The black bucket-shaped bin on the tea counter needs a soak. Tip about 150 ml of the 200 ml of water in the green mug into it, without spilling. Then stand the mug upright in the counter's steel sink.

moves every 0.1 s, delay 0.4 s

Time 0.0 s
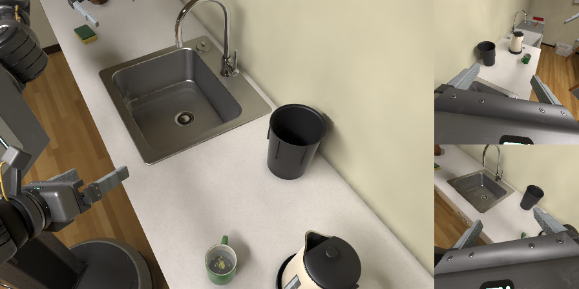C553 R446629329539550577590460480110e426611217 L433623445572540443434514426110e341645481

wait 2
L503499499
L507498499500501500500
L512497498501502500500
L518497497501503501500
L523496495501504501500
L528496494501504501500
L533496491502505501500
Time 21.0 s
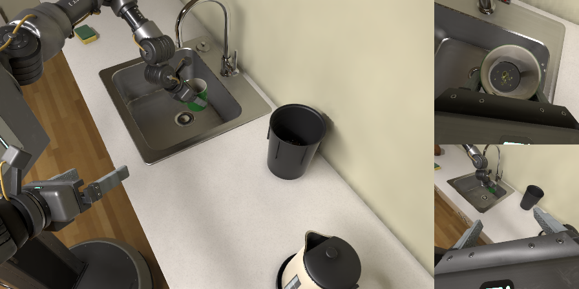C553 R446629329539550577590460480110e426611217 L478726470548580535559500419076e418628490

L500545497
L500540498
L501533498500500500500
L500526498
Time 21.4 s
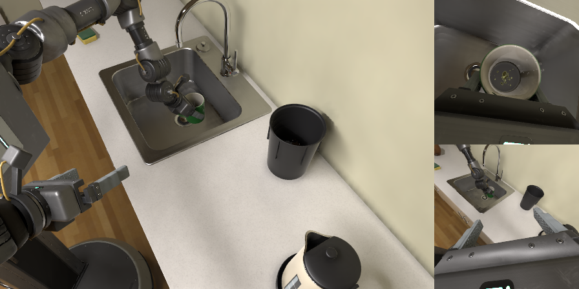C553 R446630329539550577590461480110e426611217 L476747473548580535559500419076e426637485

L500518498
L499511499
L498506500
L499503499
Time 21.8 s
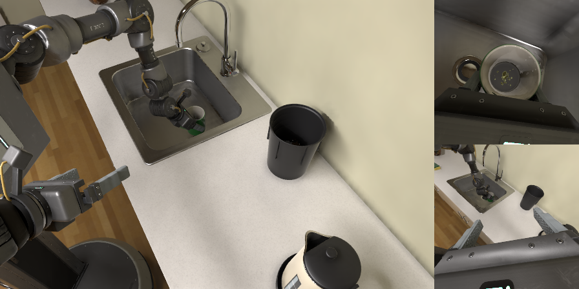C553 R446629329539550577590461480110e426611217 L476764472548580535559500419076e433648479

hold
hold
hold
L500502499500500501533
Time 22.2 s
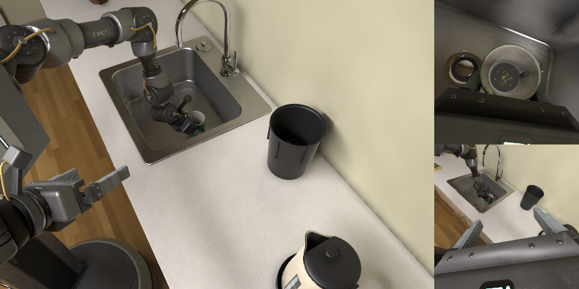C553 R446629329539550577590461480110e426611217 L476770472548580535559500419076e435653476

hold
L500502499500500500500
hold
hold
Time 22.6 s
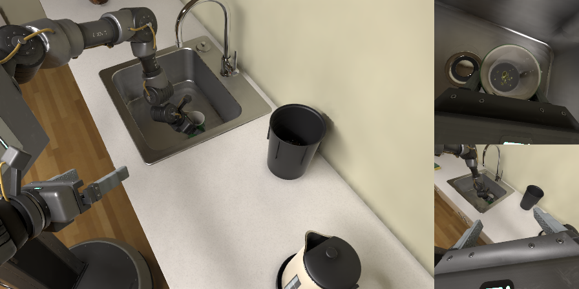C553 R446629329539550577590460480110e426611217 L476770472548580535559500419076e435653476

hold
hold
L499496500
L499491499
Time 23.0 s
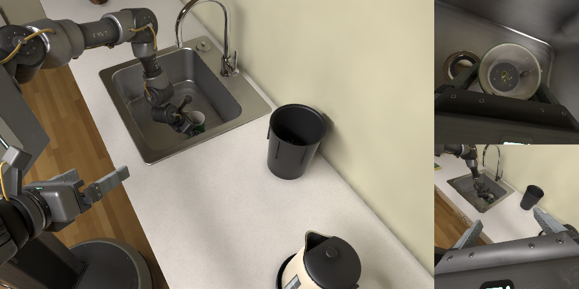C553 R446630329539550577590461480110e426611217 L476771472548580535559500419109e435653475

L499483499
L498475498
L497465498
L497457497
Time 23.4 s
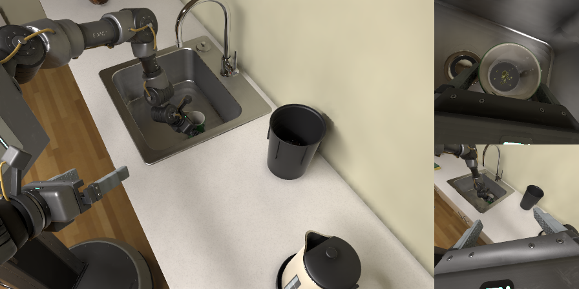C553 R446629329539550577590460480110e426611217 L476770472548580535559500419109e435653476

L497452497
L496449496
L493448494
L490447493
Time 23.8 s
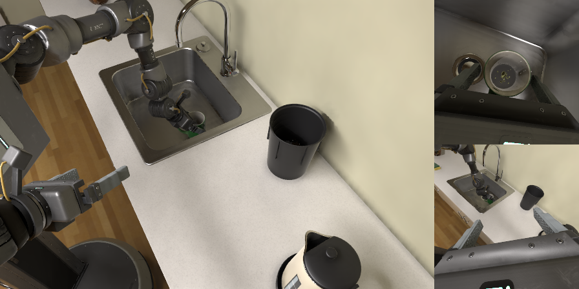C553 R446629329539550577590461480110e426611217 L475761471548580535559500419109e432646480

L487448491
L485450490
L485458490
L487466491
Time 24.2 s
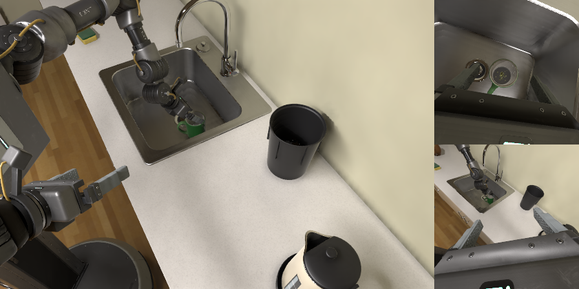C553 R446629329539550577590461480110e426611217 L473741469548580535559500419109e422634487

L491478494
L495485496
L497493498
hold
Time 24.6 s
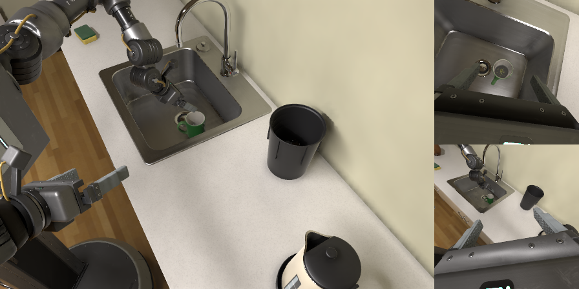C553 R446629329539550577590460480110e426611217 L467722465548580535559500419109e413626491

hold
hold
hold
hold
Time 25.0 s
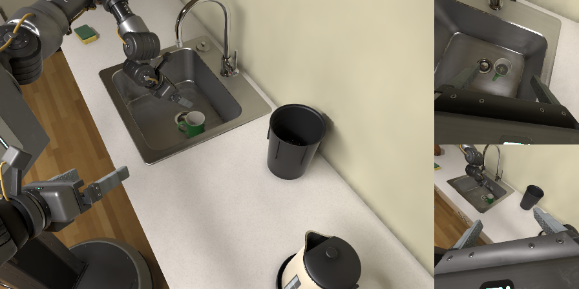C553 R446629329539550577590461480110e426611217 L465715463548580535559500419109e413625492

L501500500
hold
hold
L500500500
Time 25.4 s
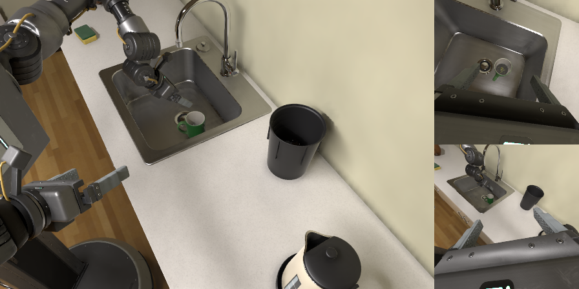C553 R446629329539550577590460480110e426611217 L465715463548580535559500419109e413625491

hold
hold
hold
hold
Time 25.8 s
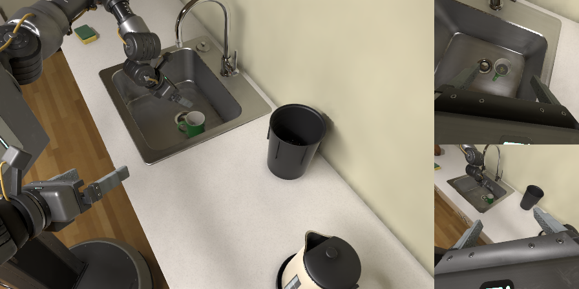C553 R446629329539550577590460480110e426611217 L465715463548580535559500419109e414625491

hold
hold
hold
hold
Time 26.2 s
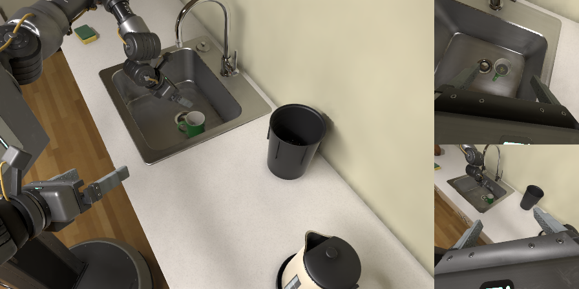C553 R446629329539550577590460480110e426611217 L465715463548580535559500419109e414625491

hold
hold
hold
hold
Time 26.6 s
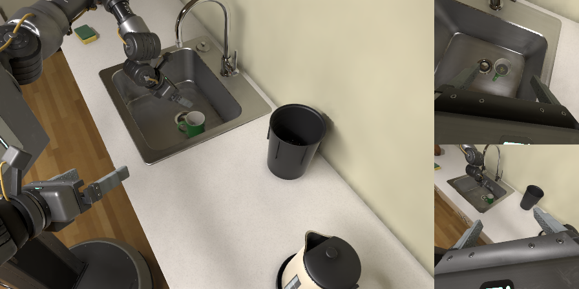C553 R446629329539550577590460480110e426611217 L465715463548580535559500419109e414625491

hold
hold
hold
hold
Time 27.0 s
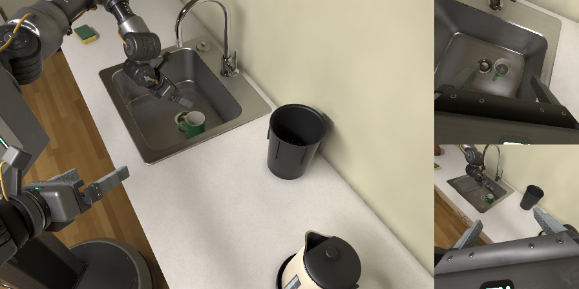C553 R446629329539550577590460480110e426611217 L465715463548580535559500419109e414625491

hold
hold
hold
hold
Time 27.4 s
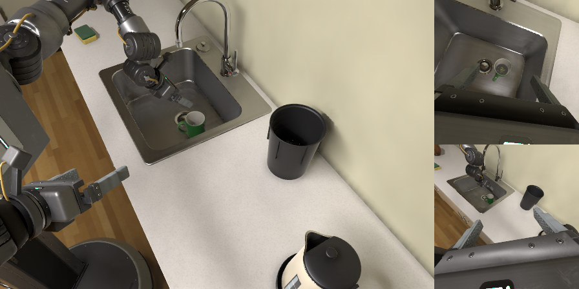C553 R446629329539550577590460480110e426611217 L465715463548580535559500419109e414625491

done
